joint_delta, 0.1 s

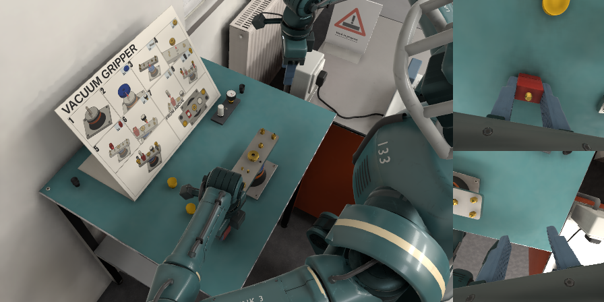R joints 107 45 -95 111 -77 92 -149, 416 -170 203, 0 0 -100, 57 -82 0, 50. L joints 85 56 -104 128 76 -77 -102, 338 199 27, 0 0 -100, 7 -100 0, 31. Torso joints 372. Base. Camera 121 498 892, 33 -46 -82, -81 -59 1

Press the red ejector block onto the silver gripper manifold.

L502501502501503498500469
